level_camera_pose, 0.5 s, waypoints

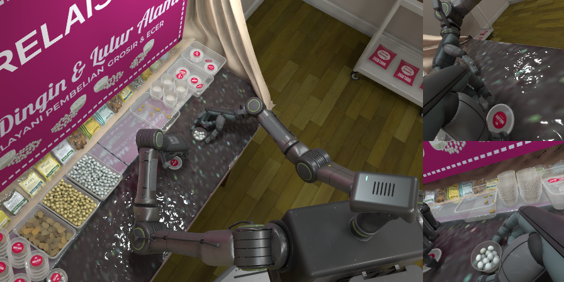R 203 1558 1011, -51 64 -58, -74 1 67, 42, tips 18 15 148, 18 97 149, 7 52 88, -12 48 78, -25 47 71. L 106 1557 874, 0 100 0, -84 0 -54, 34, tips 18 -19 148, 18 -91 149, 7 -52 89, -12 -48 79, -26 -46 71. Camera 2327, 13 84 53, 99 -16 0
R551890503449564442426501567042t500500500i500500500m500500500r500500500l500500500 L527889468500600500416500446034t500500500i500500500m500500500r500500500l500500500

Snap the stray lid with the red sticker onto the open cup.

Rl501500500 L527890468501600500416501446034t500500501m499500499r499500499
